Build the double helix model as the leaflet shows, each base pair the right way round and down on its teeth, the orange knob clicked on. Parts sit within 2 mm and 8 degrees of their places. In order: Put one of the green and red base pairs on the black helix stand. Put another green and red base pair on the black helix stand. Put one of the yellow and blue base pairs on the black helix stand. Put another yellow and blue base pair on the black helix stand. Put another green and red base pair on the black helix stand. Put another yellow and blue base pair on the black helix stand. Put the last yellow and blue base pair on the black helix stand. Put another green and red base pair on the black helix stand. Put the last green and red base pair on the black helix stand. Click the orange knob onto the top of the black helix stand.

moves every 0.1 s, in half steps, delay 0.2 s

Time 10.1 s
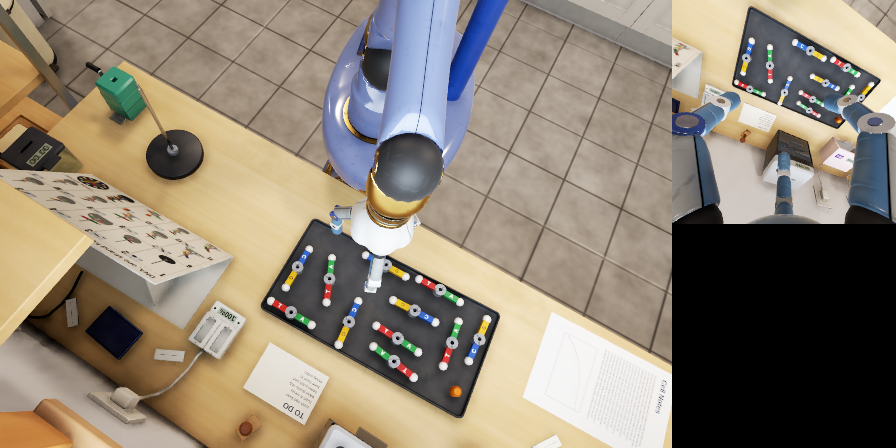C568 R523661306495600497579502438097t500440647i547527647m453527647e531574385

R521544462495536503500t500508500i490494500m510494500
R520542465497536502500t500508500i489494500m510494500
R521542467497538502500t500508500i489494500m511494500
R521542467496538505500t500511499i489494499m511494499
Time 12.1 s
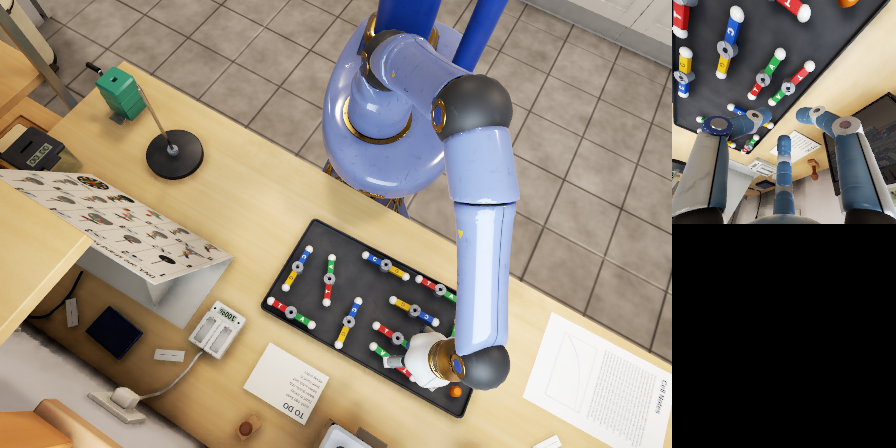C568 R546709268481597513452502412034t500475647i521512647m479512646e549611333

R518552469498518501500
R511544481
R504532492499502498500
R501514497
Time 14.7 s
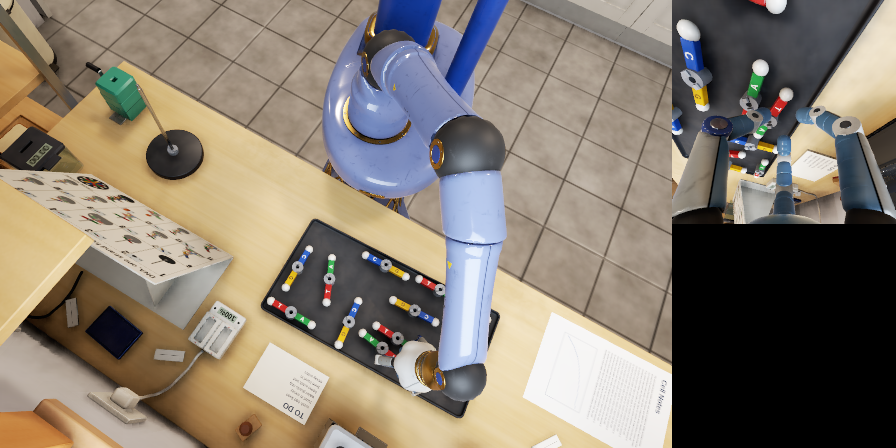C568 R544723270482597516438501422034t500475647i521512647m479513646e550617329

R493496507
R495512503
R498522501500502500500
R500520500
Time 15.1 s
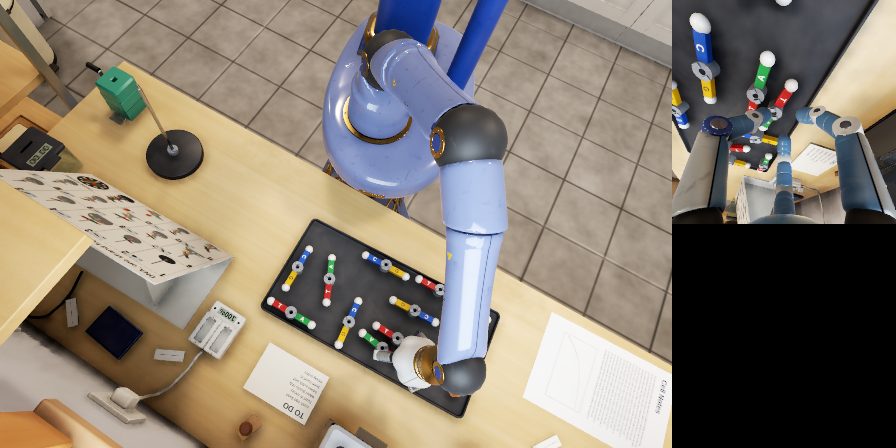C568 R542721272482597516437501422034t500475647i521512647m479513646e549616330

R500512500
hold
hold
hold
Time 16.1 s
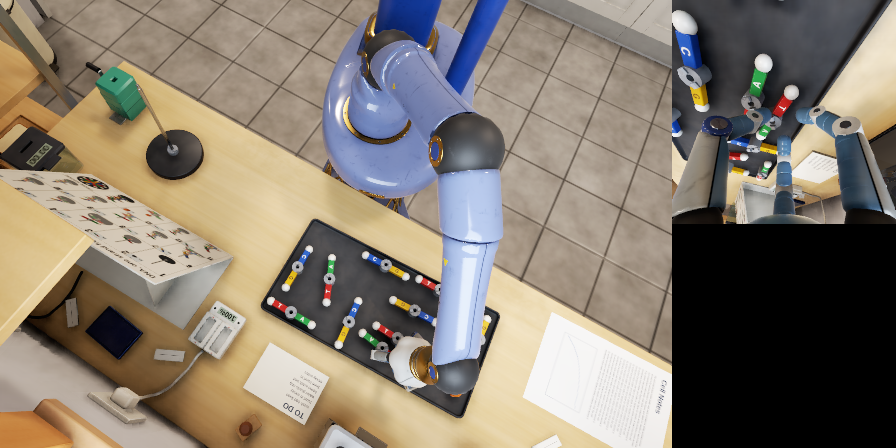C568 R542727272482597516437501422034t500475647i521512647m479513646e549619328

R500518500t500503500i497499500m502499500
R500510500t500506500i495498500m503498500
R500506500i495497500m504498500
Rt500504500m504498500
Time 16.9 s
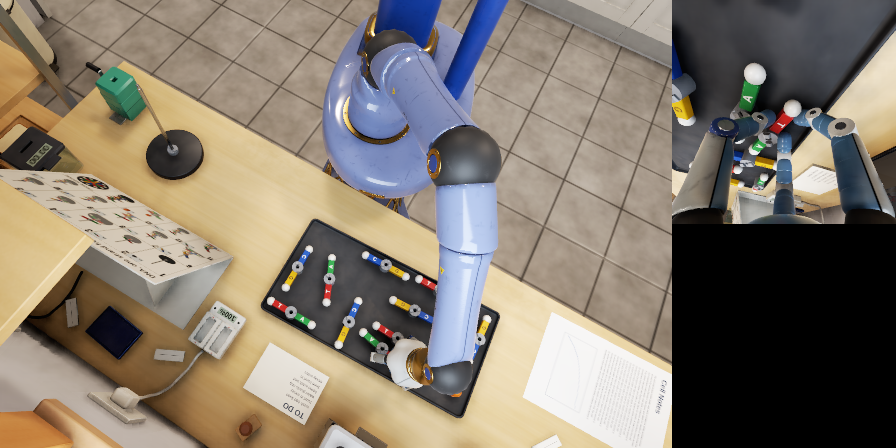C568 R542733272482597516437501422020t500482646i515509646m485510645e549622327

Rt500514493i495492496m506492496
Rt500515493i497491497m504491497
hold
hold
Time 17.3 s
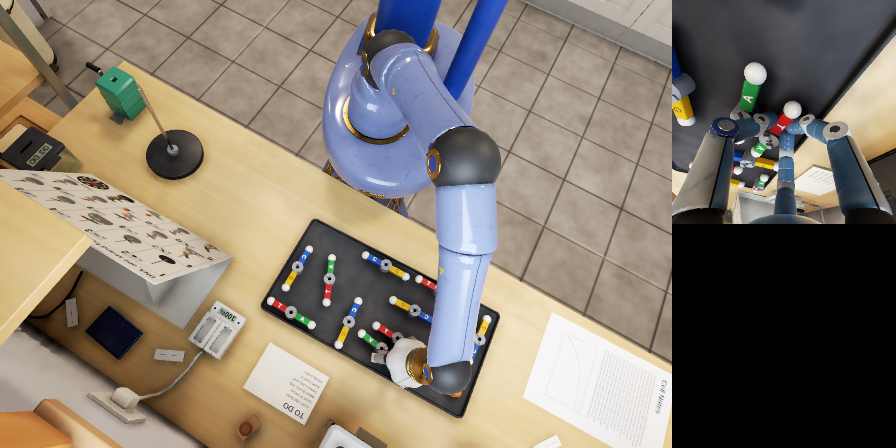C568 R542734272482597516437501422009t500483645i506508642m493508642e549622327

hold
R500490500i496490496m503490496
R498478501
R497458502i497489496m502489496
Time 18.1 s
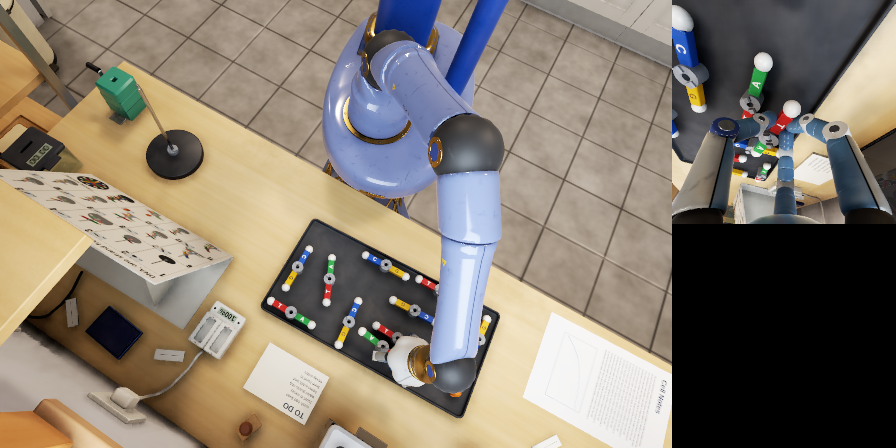C568 R540724273482597515438501422009t500483646i507507642m493507642e548613332

R440436554t500522487i493486493m507485492
R431442562t500524486i492485492m508485491
R424446567t500522487
R426448565504502499500t500521488m508484492
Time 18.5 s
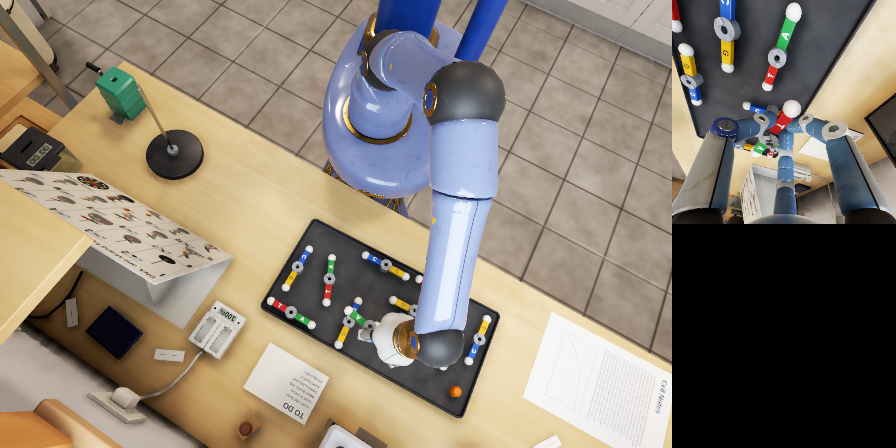C568 R529709283483597515437501422008t500483646i506507642m493507642e542598342

R427448564i494485493m507484492
R425450561
R424454562502502499500
R425458564503502498500
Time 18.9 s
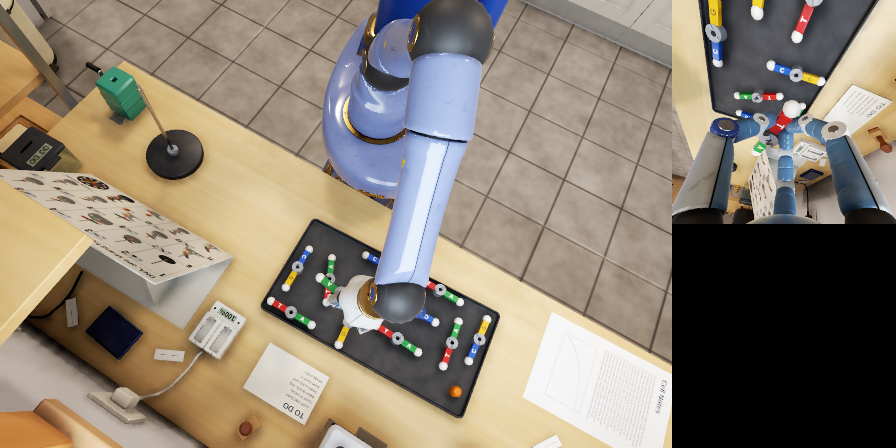C568 R514698297483597516437502423008t500483646i506506642m493507642e535587354

R424458567
R422458568t500522487i495485494m506484492
R424462569503502501500
R424464567
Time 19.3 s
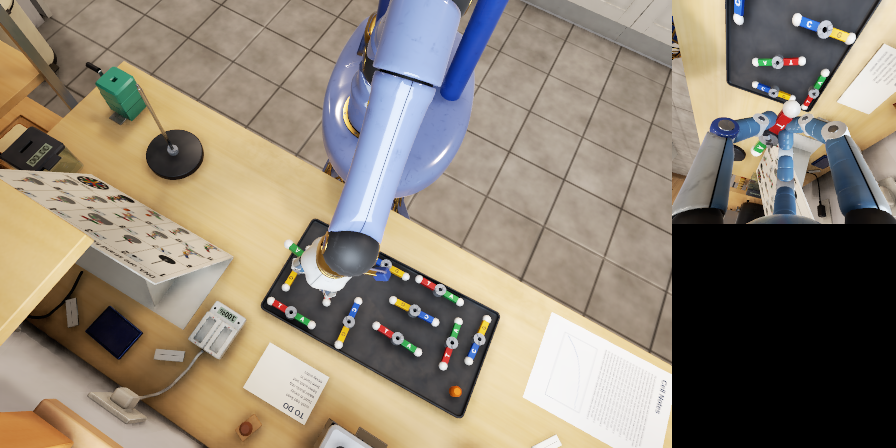C568 R497689311485597517436504423008t500482646i506506643m493507642e529581366

R424466567t500523487i496485494m505483492
R422470570503502498500
R421472569
R420474567i498485494m504483492
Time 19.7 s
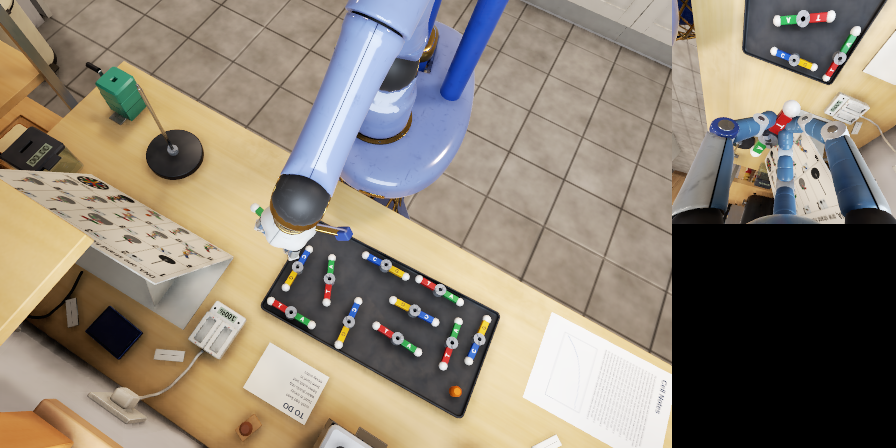C568 R481681326485597518435504424008t500482646i506506643m493506642e525577376

R423474565
R424474567503502501500t500521488i500487496m501485495
R424474569t500519489i502488497m500487496
R421474569t500521488i500487496m502486495
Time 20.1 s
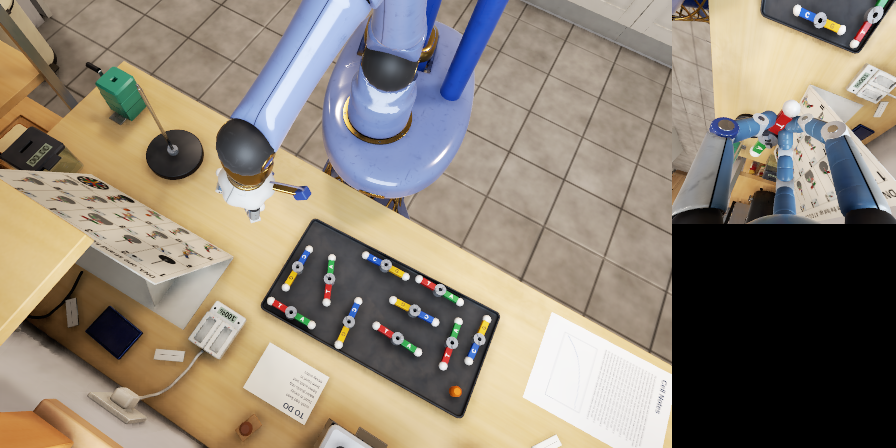C568 R464676340487597519435506424008t500482646i507506643m493506642e522576381

R417472571503502501500t500523487i497486495m504485494
R420472572t500524486i496485494m505484493
R425472571m504484493
R423472572502500499500i497485494
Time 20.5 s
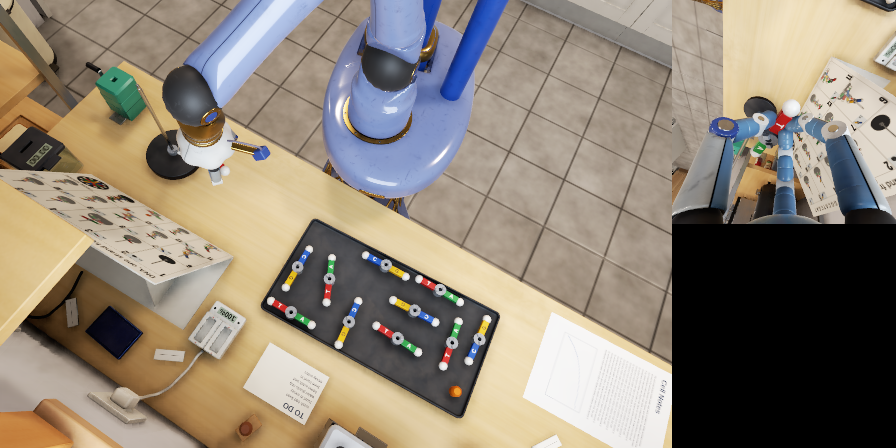C568 R447670356488597520434507425008t500482646i507506643m493506642e518576383

R422472570
R422474570503502501500
R425474571t500522488i499487496m502485495
R427476567t500524486i497486494m504484493
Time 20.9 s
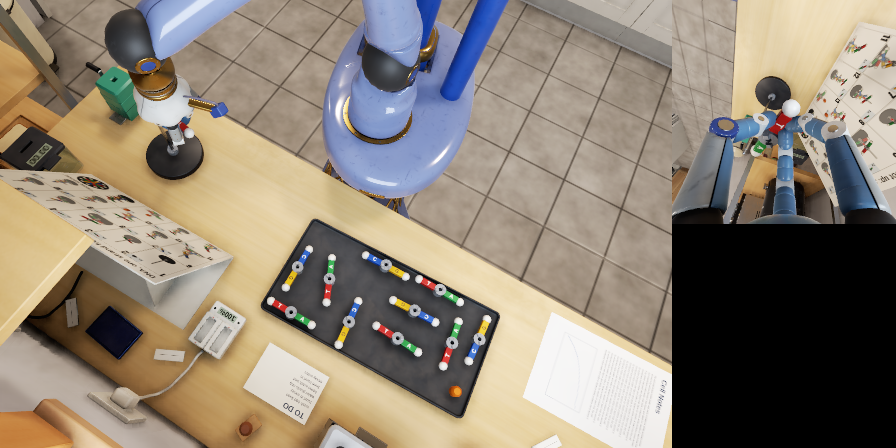C568 R431664371489597521434508425008t500482646i507506643m493506642e510578383

R431478559
R442486550i498485495m503484493
R457496540
R473504525
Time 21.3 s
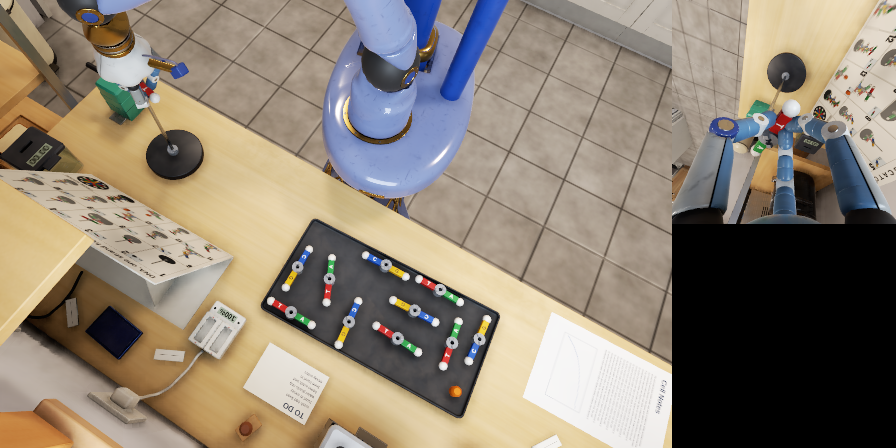C568 R416659385489597521433509426008t500482646i507506643m493506642e501581382

R486510512t500519490i502490498m498488497
Rt500518490m498489497
R498502501
R500500500t500520489
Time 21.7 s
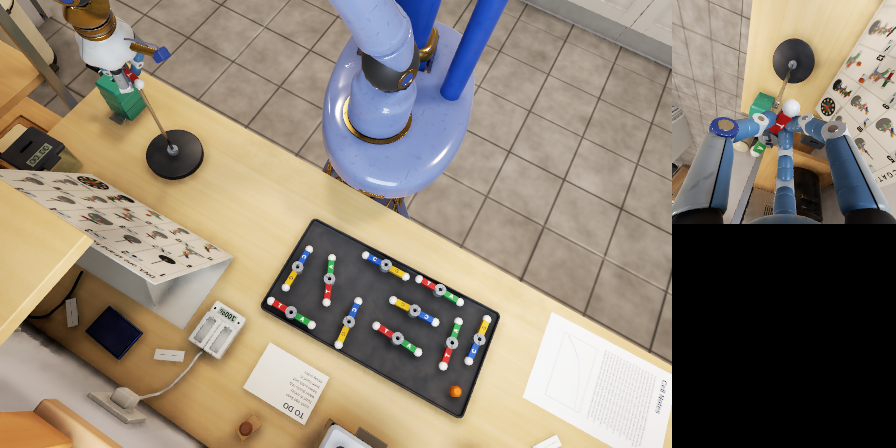C568 R411660390489597522433509426009t500482646i507506643m493506643e497583382

hold
hold
hold
hold
R507508500499498498500
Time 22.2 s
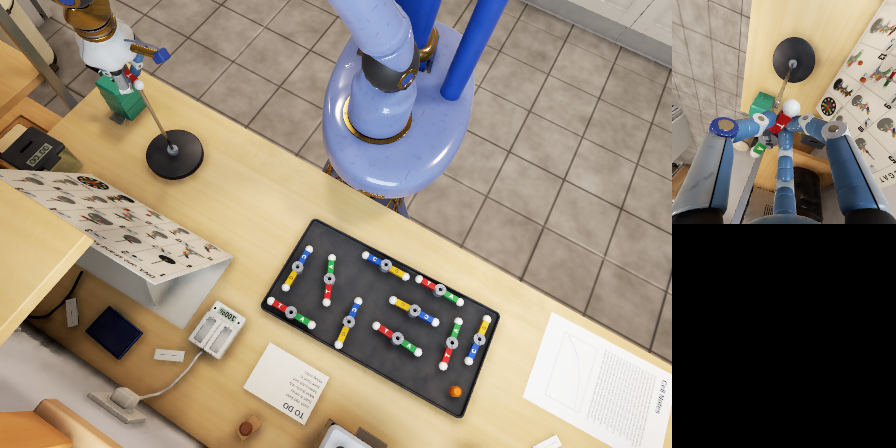C568 R410660390488597522433509426009t500482646i507506643m493506642e498583382

R513516501498496497500
R517520501495494496500
R516522499495494496500
R512524500
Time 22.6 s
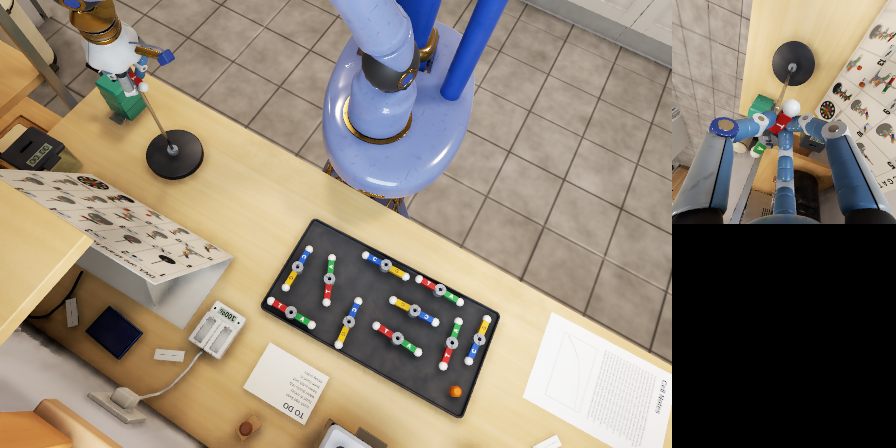C568 R413663390490597520435508424009t500482646i507506643m493506642e498582383

R504522499
R502520499
R500518500
R502516499
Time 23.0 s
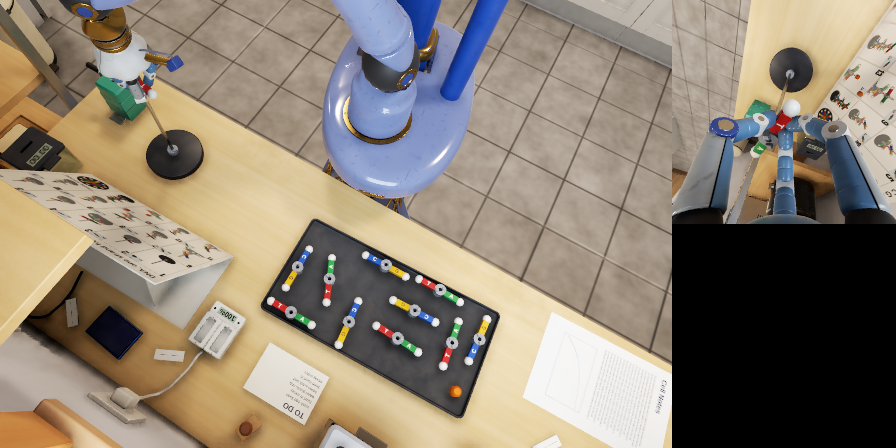C568 R414668389490598519437508423009t500482646i507506643m493506642e498583383

R503514498
R502510499500498500500
R500510500
R498508501m499489498
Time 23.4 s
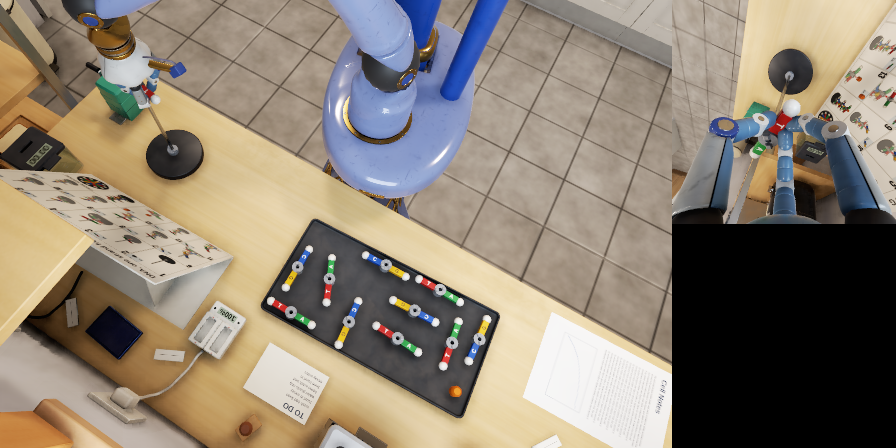C568 R414671389490598518437508423009t500482646i507506643m492506642e497583382

R498506501
R498508501
R498510501
R498506501
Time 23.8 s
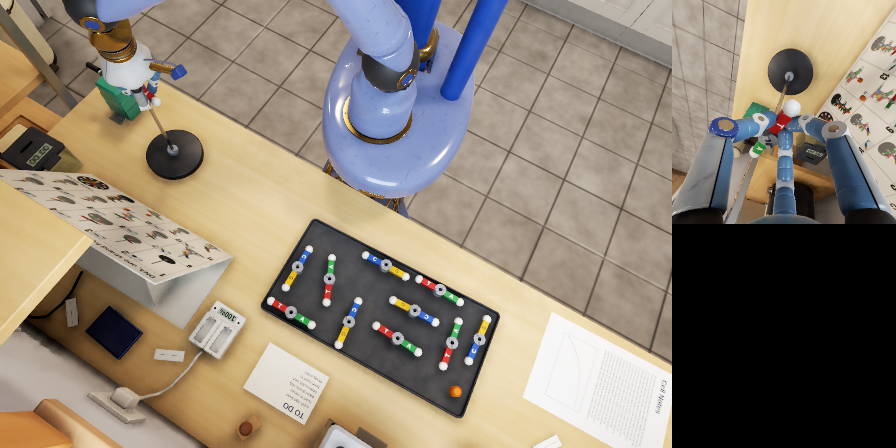C568 R414673390490598518437508423009t500482646i507506643m492506643e497583382

hold
hold
hold
hold
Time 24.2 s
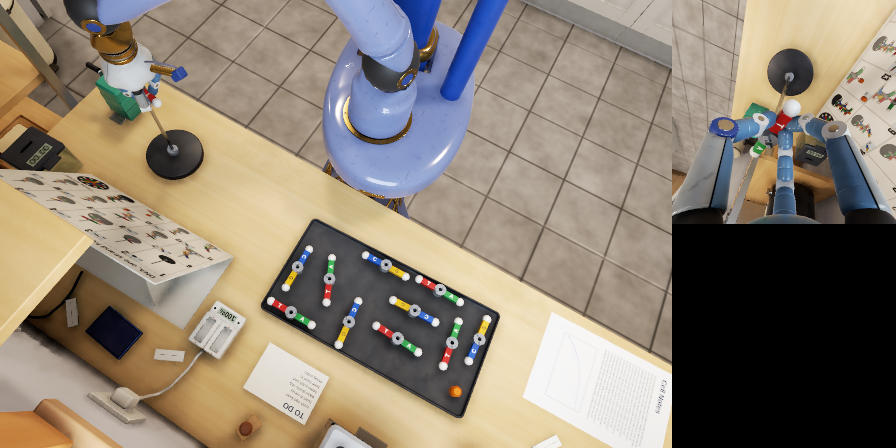C568 R414674390490598518437508423009t500482646i507506643m493506643e496584382

R500510500
R499522498
R500540500
R502556499
R502576499
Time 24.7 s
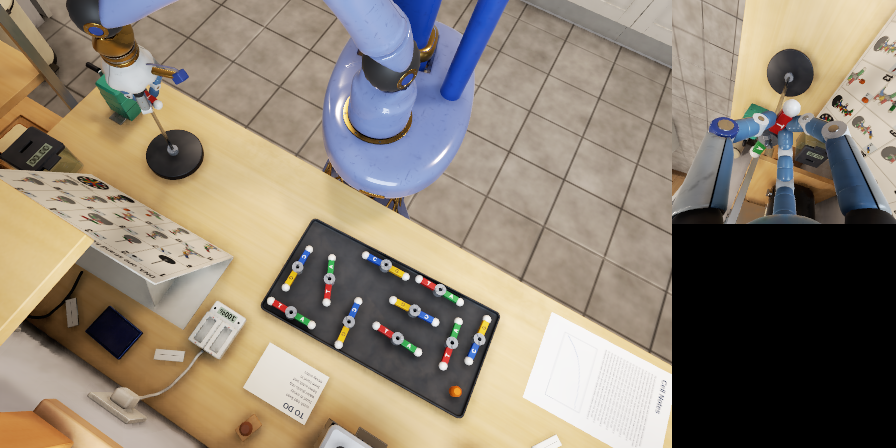C568 R414677390490598518437508423009t500482646i507506643m492506643e495585381

R500588500t500521489i500488497m500488497
R501594502t500523487i498487495m502487495
R501594502t500524486i496485494m504485494
R501594502i495485493m505484493
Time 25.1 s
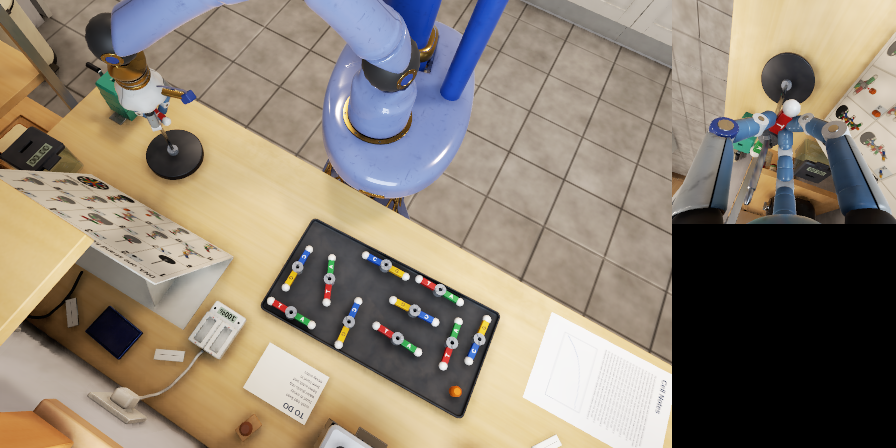C568 R414694390491598519437509423009t500482646i507506643m493506643e488590378

R503592501
R502586499i496485494
R499576498
R499558498
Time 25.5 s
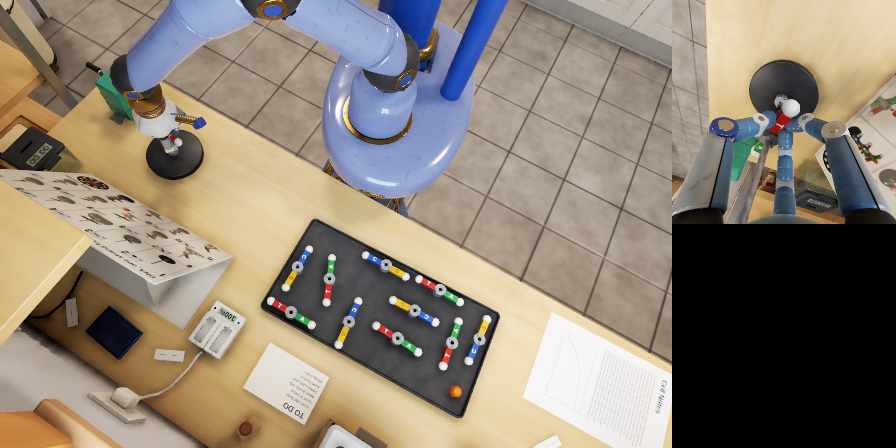C568 R414714390490598519437509423008t500482646i507506643m493506643e479598375

R499540498i497485494m504484493
R500524500t500522487i500487496m501486495
R500516500t500518490i502490498m498489497
R500510500t500518491
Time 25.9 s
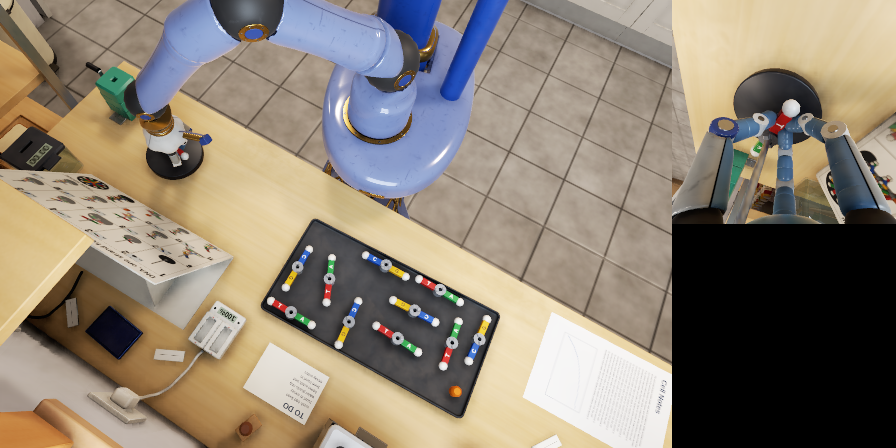C568 R414726389490598519437509423008t500482646i507506643m493506643e474604374

Rt500514493i499496498m501496498
R499502498t500505498i500497500m500497500
Rt500499500i501500500m500500501
R499500496t500499500m499500501
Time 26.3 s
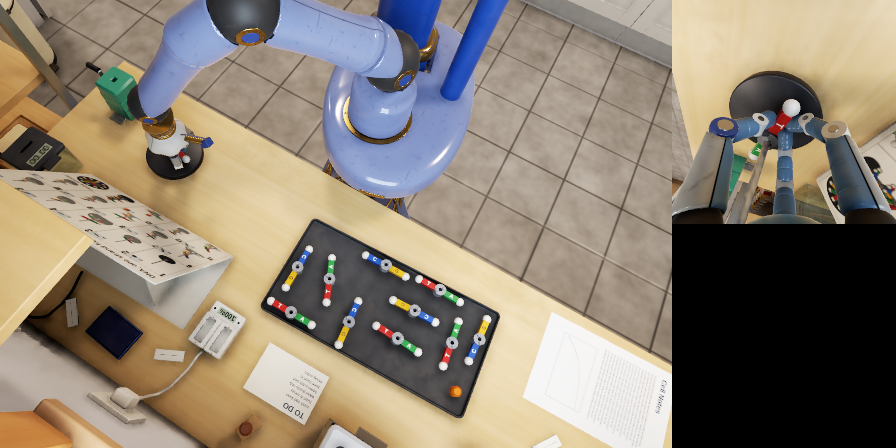C568 R414727390490598519437508423009t500482646i507507643m492507642e474604374

Rt500499500i503500500m498501500
R500500500t500499500m497501500
R500500500t500497499i504502500m497502500
Ri504502500
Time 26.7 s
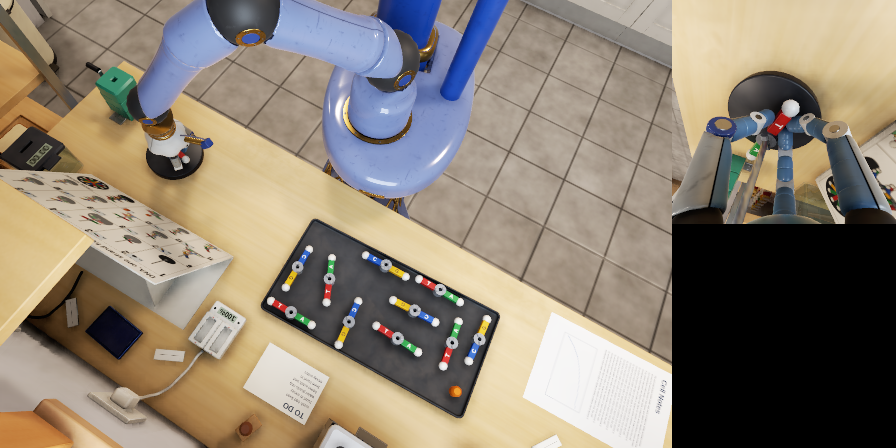C568 R414727389490598519437508423013t500479646i508507643m491507643e474605373

hold
Rt500500501i506502502m494502502
Ri507502503m493503503
Ri506502503m493502503
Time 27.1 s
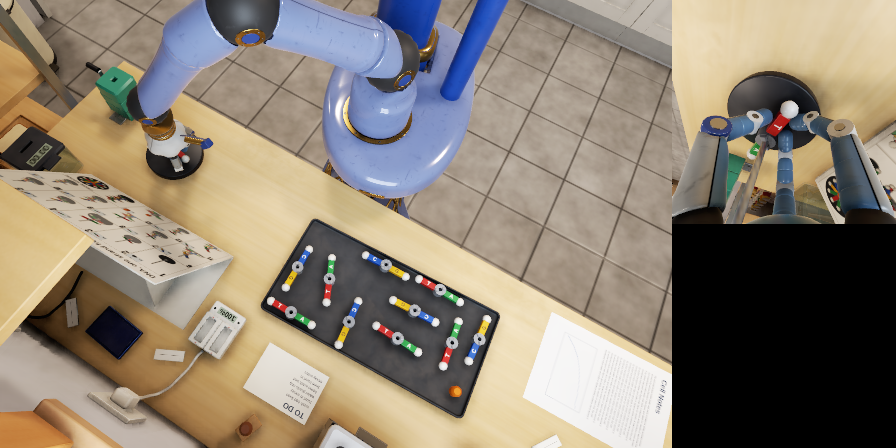C568 R414727389490598518437508423020t500476645i512509643m488509643e474605373

R500494500i504502502m495502502e504498495
R500488500i503501501e508494495
R501482497t500499500
R502478496
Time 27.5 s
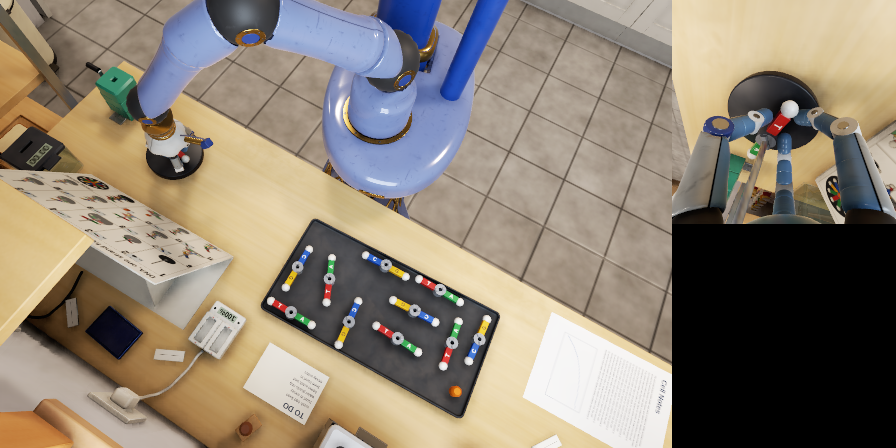C568 R414727389490598518437508423029t500477646i519512646m481512646e475604373

R509468492
R522458486t500499500i501501500m498501500
R546462475
R567470463m499500500
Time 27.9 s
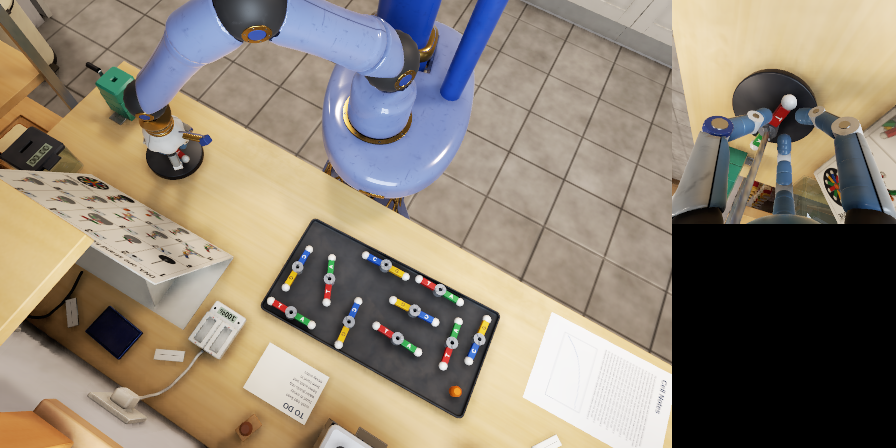C568 R415721388490598518437508423032t500476646i520512647m480512647e479599373

R583480455500500500500
R591486452500498500500
R596492454500498500500
R598496452500498500500
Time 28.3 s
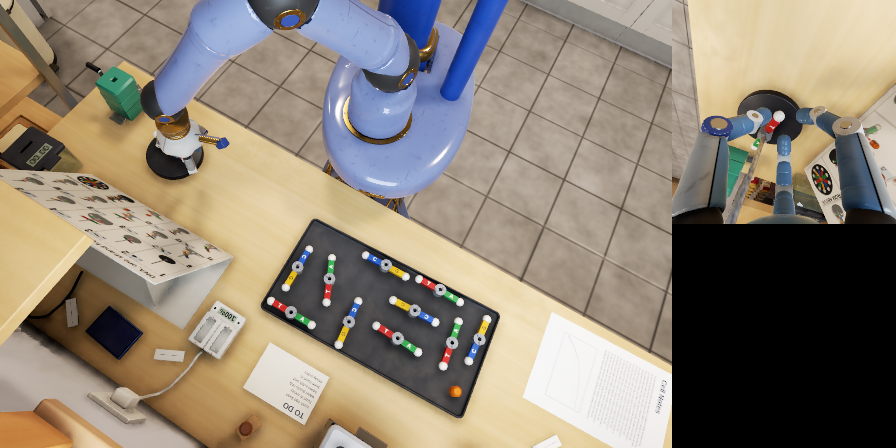C568 R430715379489598518437507422034t500475646i521513647m478512647e492591369

R600498451500498500500
R599500450500498500500
R598500452500496500500
R598502452
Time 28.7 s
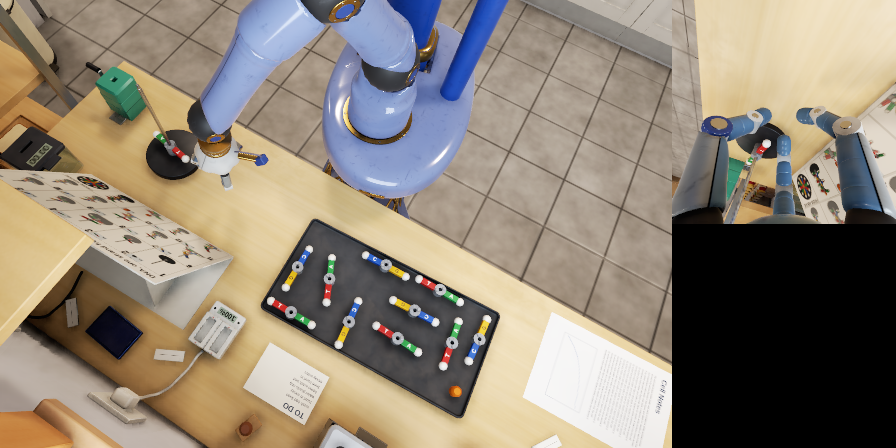C568 R451714369488598518439506421034t500475646i521513647m478512647e507585366

R601502453499498498500
R601504453497496499500
R600504451
R599502450500498500500
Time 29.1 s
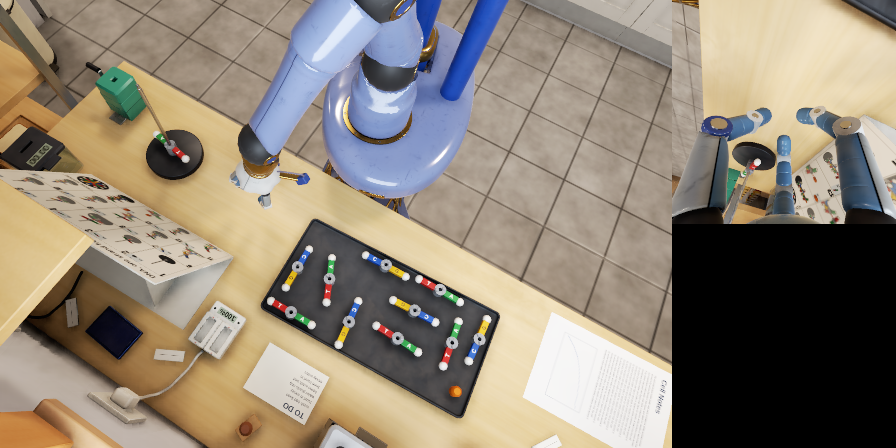C568 R473715359486598517441506420034t500475646i521513647m478512647e521583364

R597502448500498500500e570500490
R599504450500496500500
R599504447
R599502447498498501500
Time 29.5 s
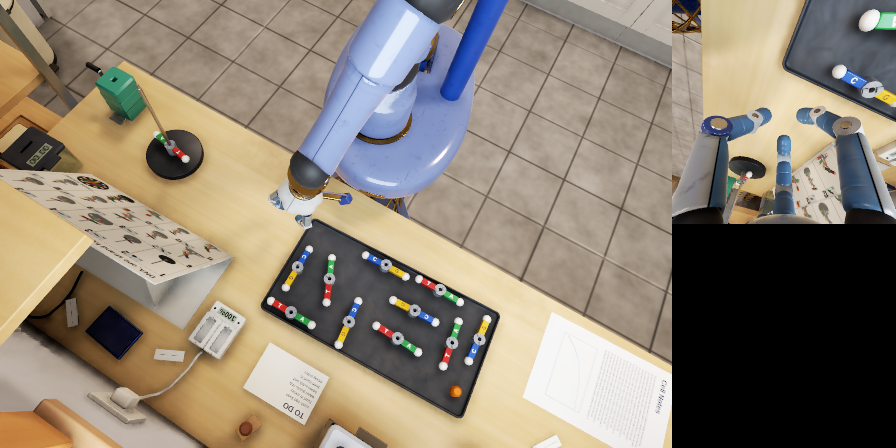C568 R494715348485597516442505419034t500475646i521513647m478512647e536583362

R599502447498496501500
R600504449
R599504447499498498500
R596504449499496498500
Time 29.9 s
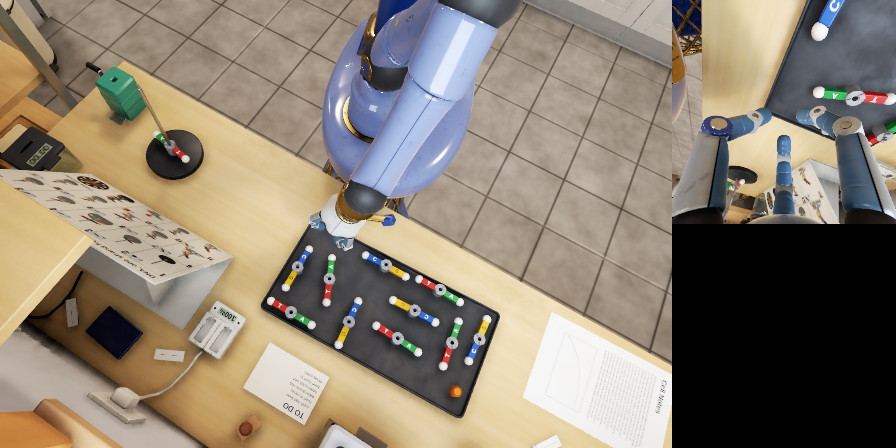C568 R515716337483597516444503417034t500475646i521513647m478512647e550584361

R594502450
R594502450498498501500
R596504449498498501500
R599506450497496499500
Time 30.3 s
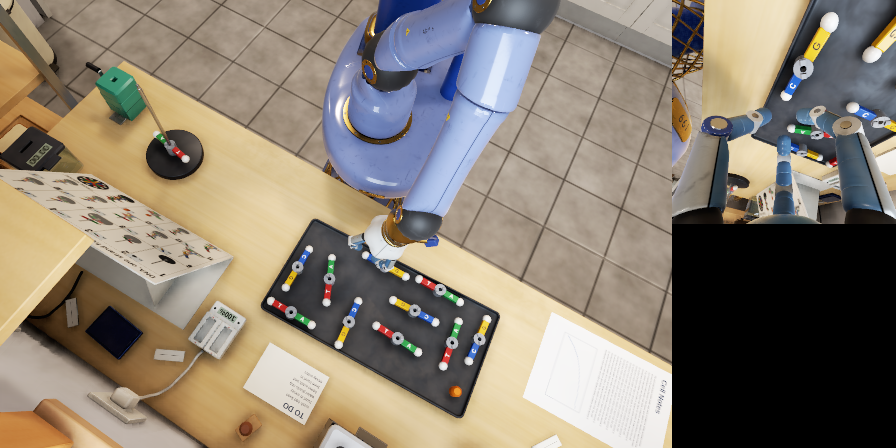C568 R535717326482597515446503416034t500475646i521513647m478512647e561588361

R600506451499496498500
R598504452
R595506452500498500500e549538491
R587510455
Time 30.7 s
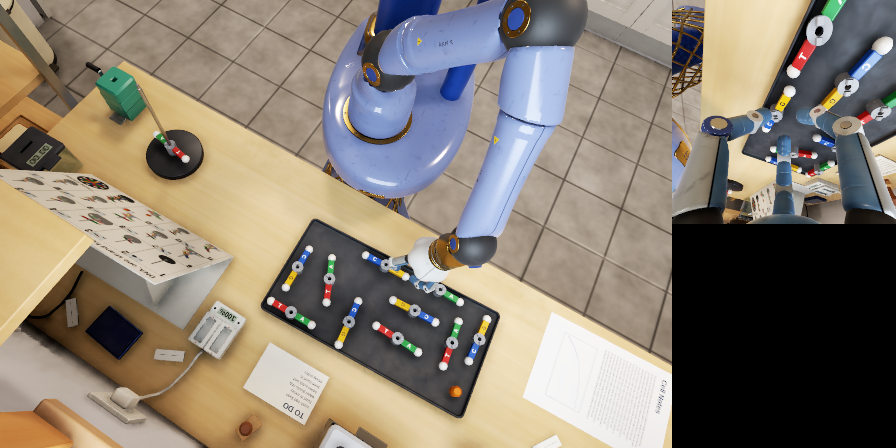C568 R557718315481597514448502415034t500475646i521513647m478512647e571594359

R574518463497498499500
R555522474
R531524485
R512522492
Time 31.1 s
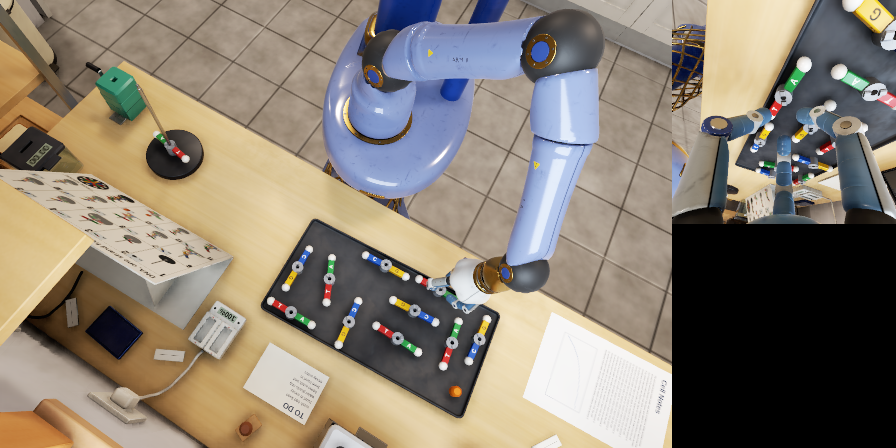C568 R574721307480597514449501414034t500475646i521513647m478512647e580603356

R502514499
R500504500
hold
hold
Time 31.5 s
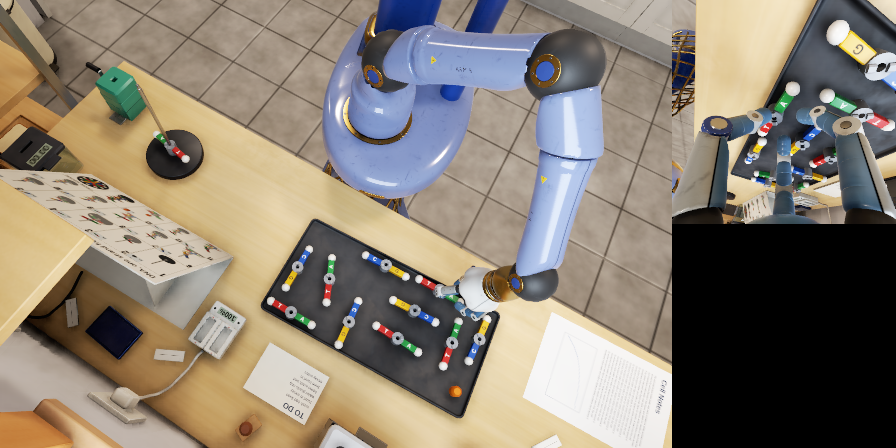C568 R577724305480597513449501414034t500475646i521513647m478512647e581605355

hold
R500508500
R501518497
R501526497
R501530497
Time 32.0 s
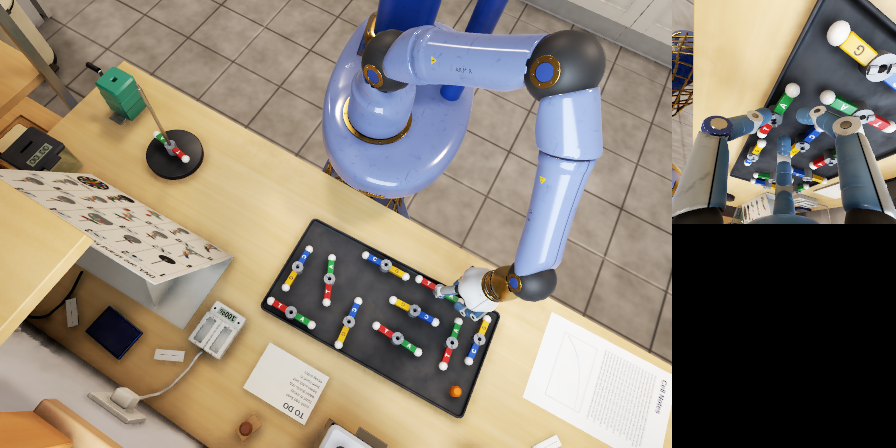C568 R577726305480597513449501414034t500475646i521513647m478512647e581606354

R500526500
R500518500
R497508495
R493502490
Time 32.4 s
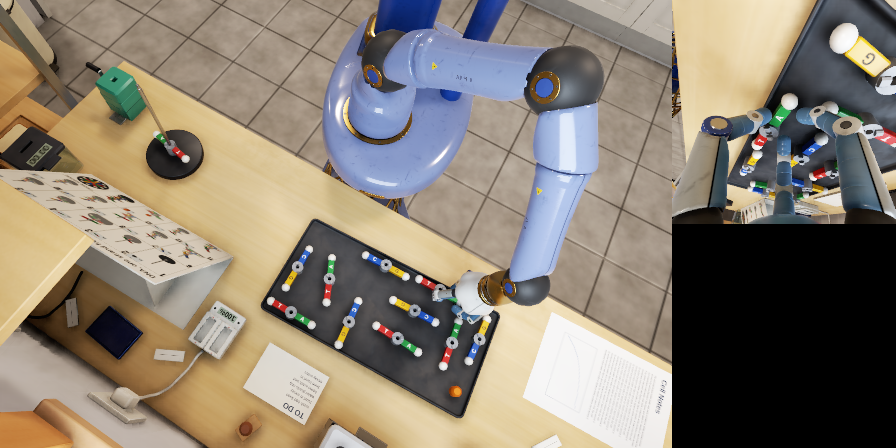C568 R577732305480597513449501414034t500475646i521513647m478512647e582610351

R492502488
R493500490
R497502495
R499506498
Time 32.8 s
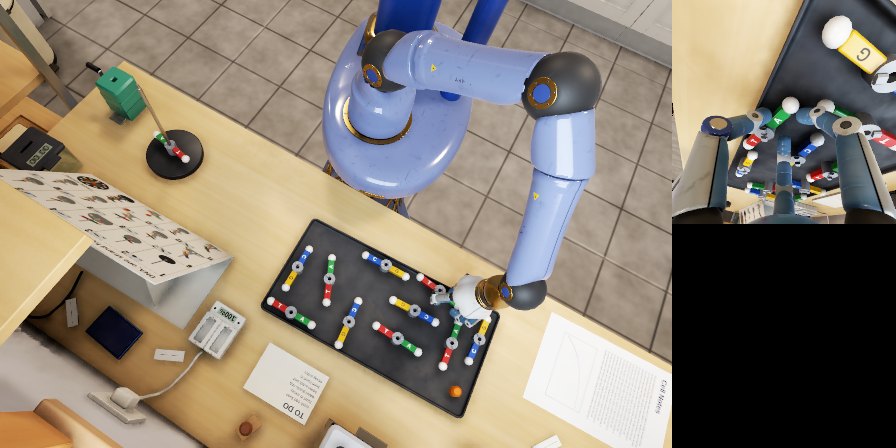C568 R576732303480597513449501414034t500475646i521512646m478512647e581611350

R500506500i501500500
R501506502t500502500i499499501m502499500
R501508502t500505500i498498501m504498500
Ri498498501m504498500
